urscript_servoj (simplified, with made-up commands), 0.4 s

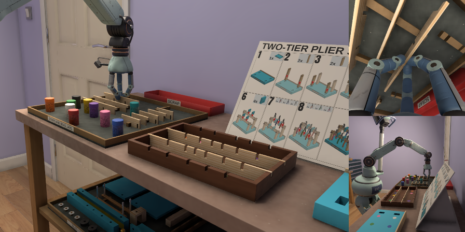R joints -38 46 69 -7 58 23, 474 380 42, 0 0 -100, 95 31 0, 0, tips 0 -11 146, 5 4 145, -5 4 145. Torso joints 230. Base. Camera 84 -712 280, 48 84 -26, 87 -49 4
servoj([-0.6559, 0.7957, 1.2045, -0.1233, 1.0098, 0.3992])
rq_move(255)
set_thumb([0.000, -0.011, 0.146])
set_index([0.005, 0.004, 0.145])
set_middle([-0.005, 0.004, 0.145])
set_torso([0.230])
set_base([0.000, 0.000, 0.0000])

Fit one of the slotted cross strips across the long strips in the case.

servoj([-0.6460, 0.7272, 1.2160, -0.1174, 1.0641, 0.3632])
rq_move(218)
set_thumb([0.000, 0.011, 0.133])
set_index([-0.018, -0.011, 0.125])
set_middle([0.020, -0.012, 0.124])
